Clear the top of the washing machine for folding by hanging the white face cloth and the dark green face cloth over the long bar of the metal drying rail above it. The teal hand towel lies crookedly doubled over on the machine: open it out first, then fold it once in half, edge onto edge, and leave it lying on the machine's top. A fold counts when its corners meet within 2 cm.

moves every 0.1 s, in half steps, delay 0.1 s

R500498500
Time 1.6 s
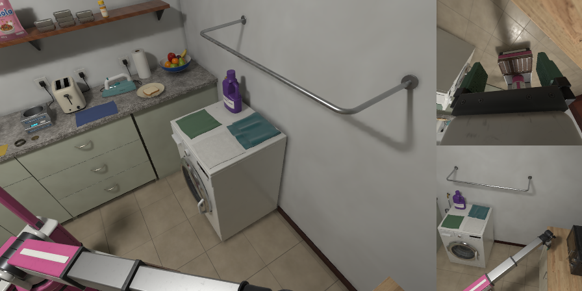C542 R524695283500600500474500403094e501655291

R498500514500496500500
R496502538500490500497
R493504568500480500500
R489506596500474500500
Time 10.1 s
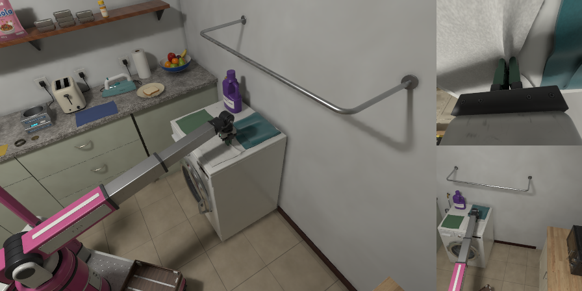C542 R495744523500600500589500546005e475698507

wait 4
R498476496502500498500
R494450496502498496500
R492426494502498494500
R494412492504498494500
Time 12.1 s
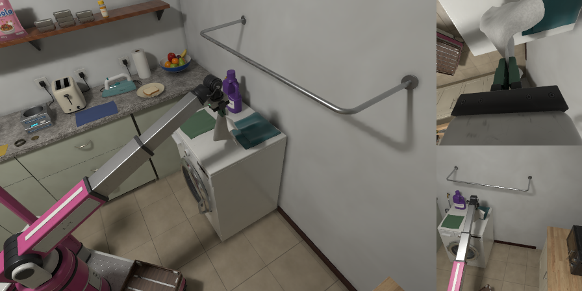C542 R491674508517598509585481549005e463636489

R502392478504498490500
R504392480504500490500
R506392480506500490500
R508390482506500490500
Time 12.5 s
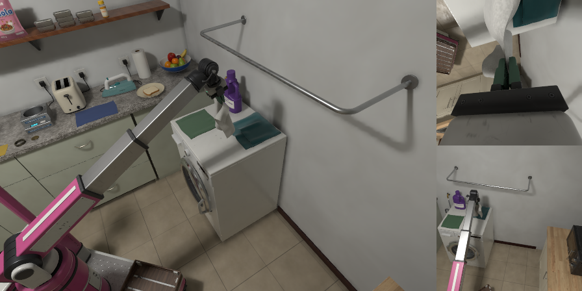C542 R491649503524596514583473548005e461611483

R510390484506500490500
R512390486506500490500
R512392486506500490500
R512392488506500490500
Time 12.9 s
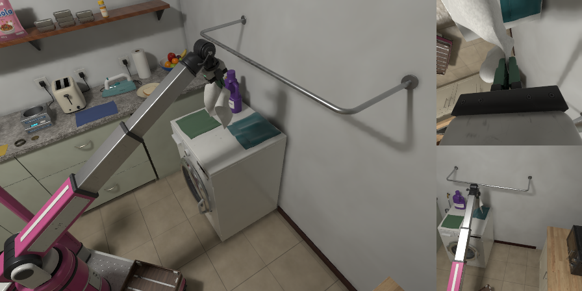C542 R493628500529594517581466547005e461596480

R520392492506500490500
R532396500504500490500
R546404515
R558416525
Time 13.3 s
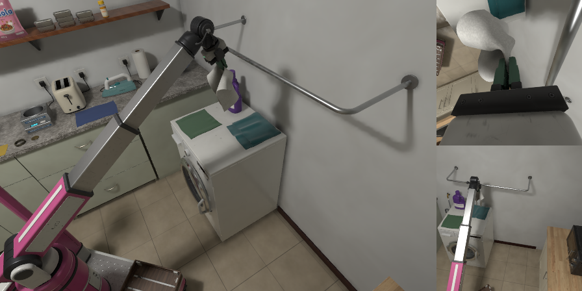C542 R499603500536591521579458546005e465571479

R566432531
R570450535
R570472535
R566490533
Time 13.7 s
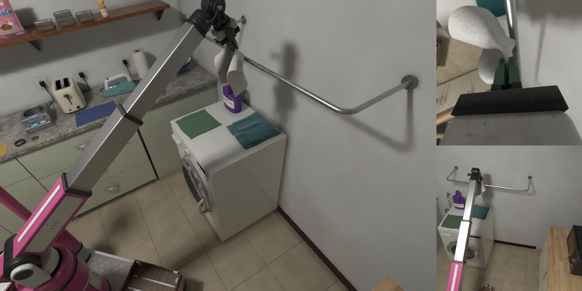C542 R513590508536591521579459546005e480560487

R560506531
R554516527
R544524521502500498500
R534530514
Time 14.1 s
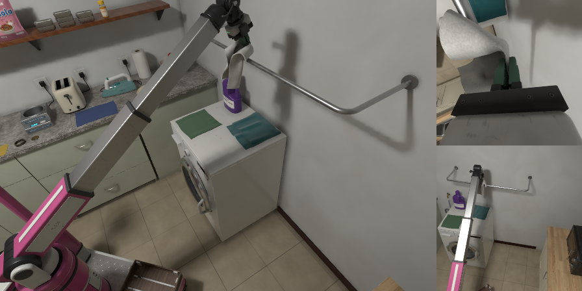C542 R525593515536591521579459546005e491563493

R524532510
R520528508
R512514504
hold
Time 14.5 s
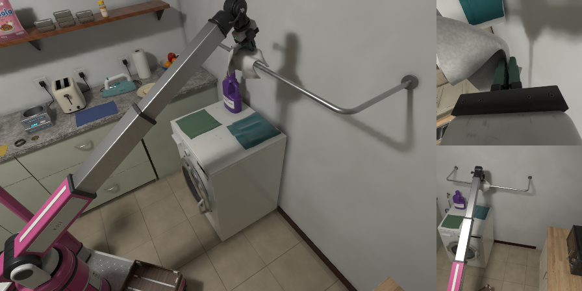C542 R531600518536591521578458546005e495569496

hold
hold
hold
hold
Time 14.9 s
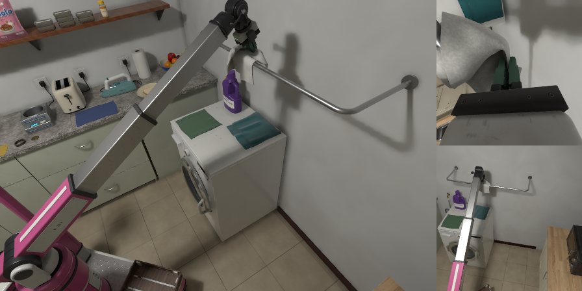C542 R531600518536591521578458546005e495569496

hold
hold
hold
hold
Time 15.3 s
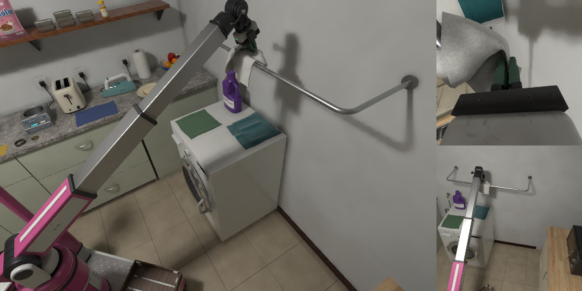C542 R531600518536591521578458546005e495569496

hold
hold
hold
hold
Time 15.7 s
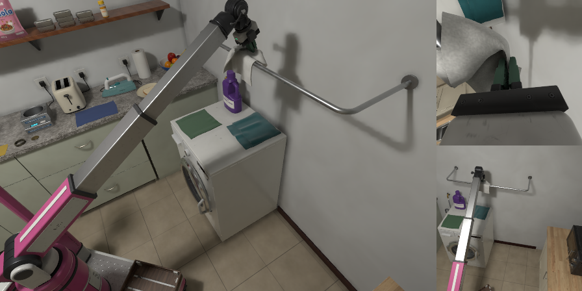C542 R531600518536591521578458546005e495569496

hold
hold
hold
hold
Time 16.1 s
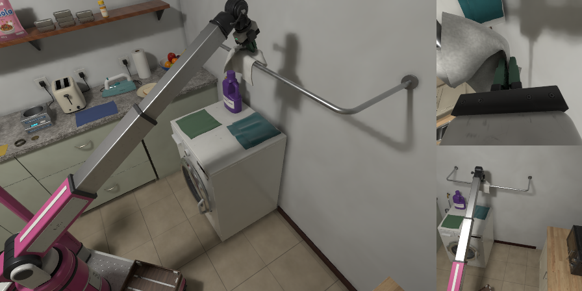C542 R531600518536591521578458546005e495569496

hold
hold
hold
hold
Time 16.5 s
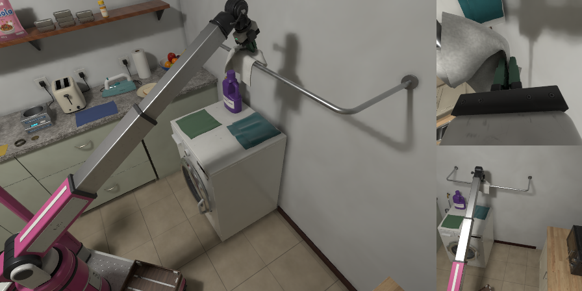C542 R531600518536591521578458546005e495569496

hold
hold
hold
hold
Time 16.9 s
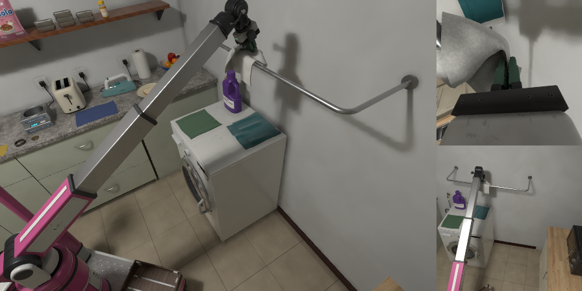C542 R531600518536591521578458546005e495569496

hold
hold
hold
R500498498500500500537
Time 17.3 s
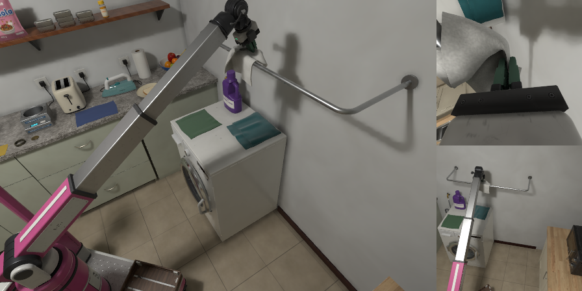C542 R531600518536591521578458546005e495569496

hold
hold
R500496496
hold
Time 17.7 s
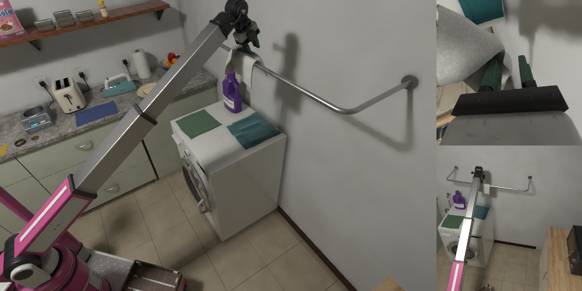C542 R531600518536591521578458546042e495569496

hold
R500490496
R496470496
R492450494
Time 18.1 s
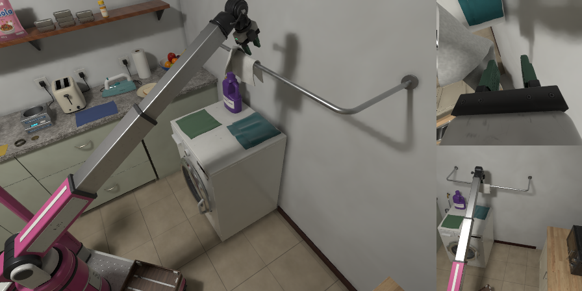C542 R531599518536591521578458546042e495567496

R482438488
R468442480
R442462465
R423482453
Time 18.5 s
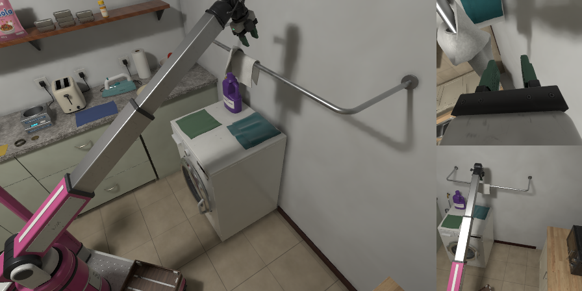C542 R527588516536591521578458546042e491558494

R415494449
R423496453
R440496465
R462498478
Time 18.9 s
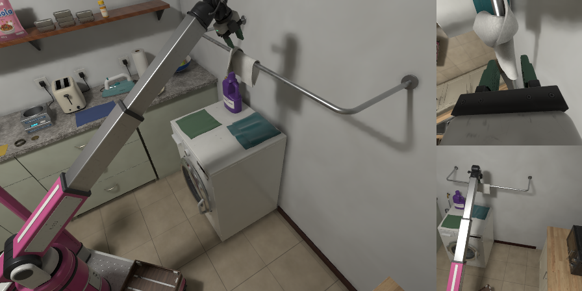C542 R508586505537591521578458546042e472557483

R482498488
hold
hold
hold
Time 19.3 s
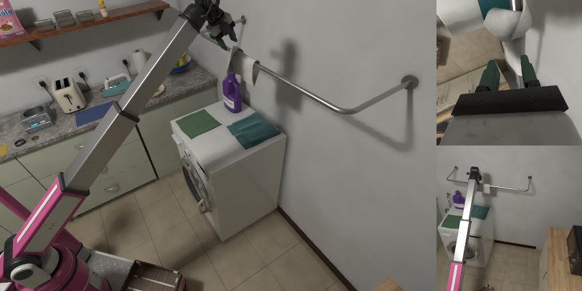C542 R505586503536591521578458546042e470557481

hold
hold
R482512496500500502500
R462530496498500504503
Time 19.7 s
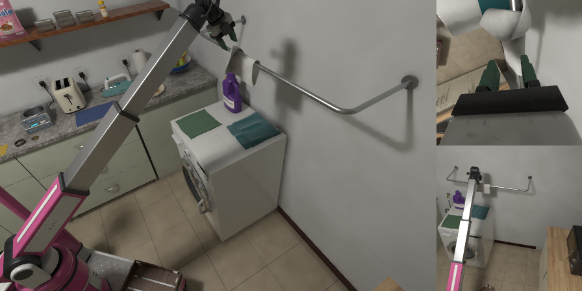C542 R505586503536591521578458546042e469558481

R442550495496500506500
R432562499496500508500
R430572509496500510500
R438580519494500512500
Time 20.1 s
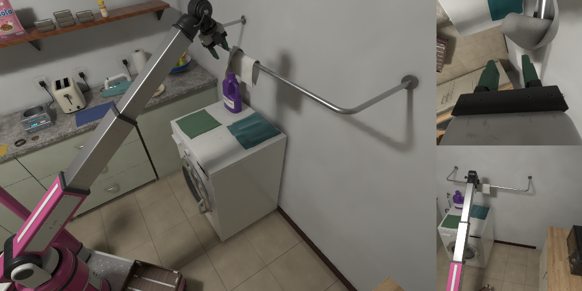C542 R492598503532593519580463547045e458570483

R450584529494500510500
R458582537496500510503
R463584542496500510500
R465584544494500510500
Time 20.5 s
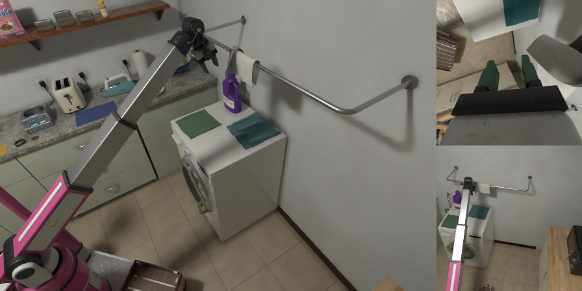C542 R482615509526596515583470548045e453583489

R463584546494500510500
R465584546496500510500
R467584546496500510500
R469584546496500510500
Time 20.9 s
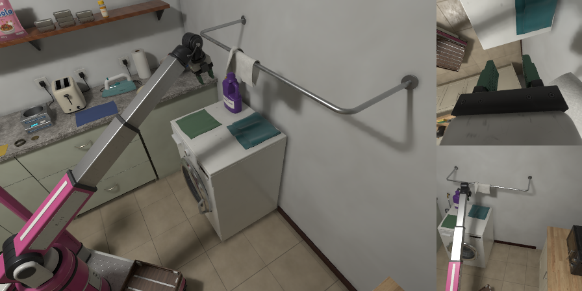C542 R473637521518598510585479549048e447604502

R471582550496500510500
R473582554496500510503
R479582554496500508500
R481582556496498506504
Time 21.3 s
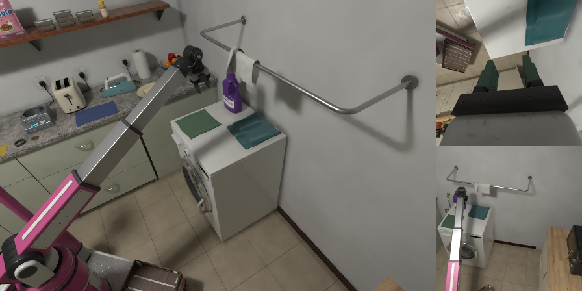C542 R468653530512599507586486549048e445616511

R485580558
R489578560498498504500
R491580562
R493578564500500504500
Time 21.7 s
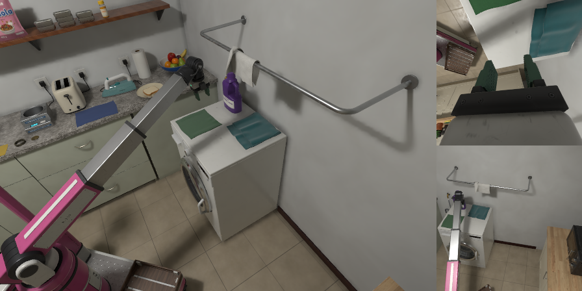C542 R464671543508600504586491551052e444632524

R495576564500500504503
R495576564498498504500
R495576564
R497576564498498502500
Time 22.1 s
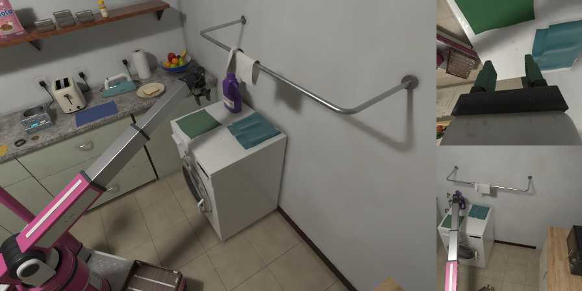C542 R463691560505600503585494552055e444652542

R495576564498498504500
R497578566
R497576564500500504503
R495576564498500504500
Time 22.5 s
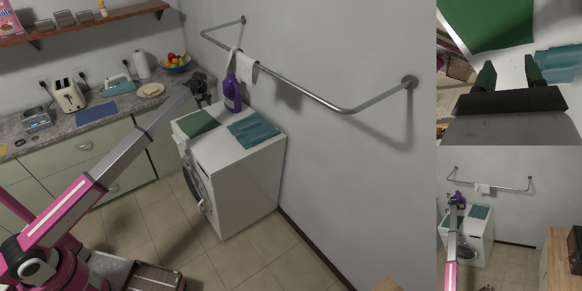C542 R462709574503600502585497552055e444668556

R495572562498498504500
R497568558
R497550544500500502500
R498534530500500502500
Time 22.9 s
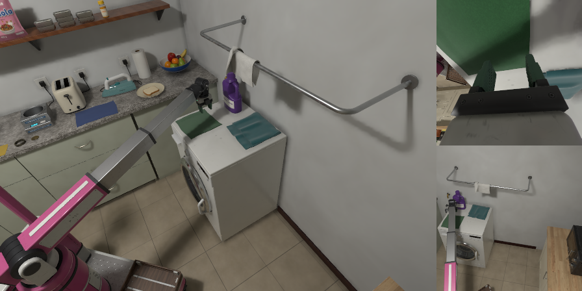C542 R461725588501600500585499553058e445682569

R498514514
hold
R500496498
hold
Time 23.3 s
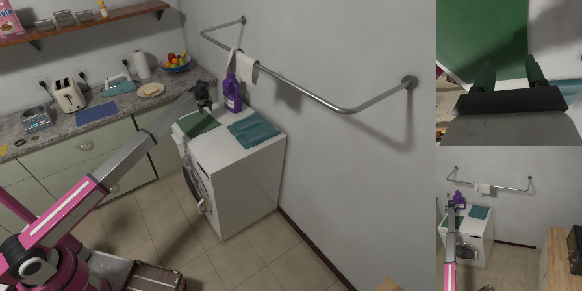C542 R460728591500600500585500553058e445684571

R500500498
R500516498
R500534498
R498546498
